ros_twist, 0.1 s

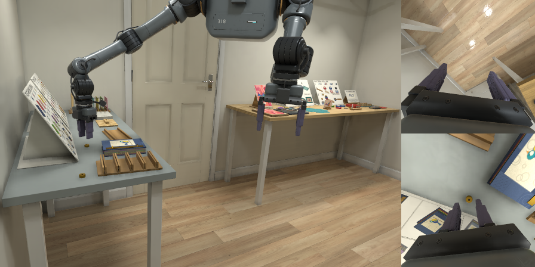R 415 -561 55, 0 0 -100, 15 99 0, 36. L 565 234 227, 0 0 -100, 0 100 0, 94. Base. Camera 1318 238 397, -92 -28 -27, -31 95 6

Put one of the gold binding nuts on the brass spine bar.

right_twist: {linear: {x: 0.000, y: 0.000, z: 0.000}, angular: {x: 0.00, y: 0.00, z: 0.00}}
right_gripper: {position: 0.036}
left_twist: {linear: {x: 0.000, y: 0.000, z: 0.000}, angular: {x: 0.00, y: 0.00, z: 0.00}}
left_gripper: {position: 0.094}
cmd_vel: {linear: {x: 0.000, y: 0.000}, angular: {z: 0.00}}
